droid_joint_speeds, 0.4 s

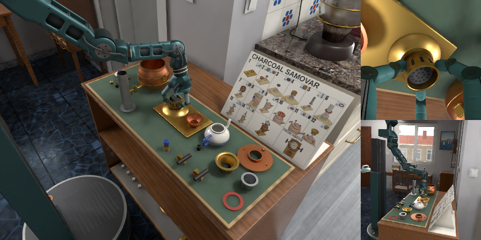R joints 20 39 47 -22 -76 -109, 549 -177 79, -1 28 -96, -4 96 28, 54, tips 0 -35 152, 31 18 152, -31 18 152. Torso joints 767. Base. Camera -19 -886 778, 48 57 -67, 77 -64 0

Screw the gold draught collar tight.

[0.00, 0.05, -0.09, 0.11, -0.79, 1.98, 0.73, 0.000, 0.000, 0.000, 0.000, 0.000, 0.000, 0.000, 0.000, 0.000, 0.000, 0.000, 0.000, 0.000]
